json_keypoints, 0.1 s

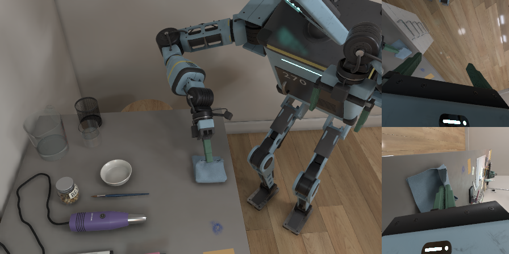R 540 -101 49, 52 63 -58, 37 44 82, 3. L 405 188 319, 0 0 -100, 0 100 0, 110. Camera 1143 350 917, -54 -48 -69, -66 75 0
{"right": {"points": [477.7, -177.2, 118.7, 535.4, -106.5, 39.8, 544.0, -96.4, 58.6]}, "left": {"points": [404.9, 188.5, 438.9, 404.9, 253.5, 318.9, 405.0, 123.5, 319.0]}}

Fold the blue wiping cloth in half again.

{"right": {"points": [470.6, -185.3, 115.7, 528.5, -113.3, 38.4, 536.2, -104.0, 55.8]}, "left": {"points": [404.9, 188.6, 439.0, 404.8, 253.6, 318.9, 404.9, 123.6, 319.0]}}
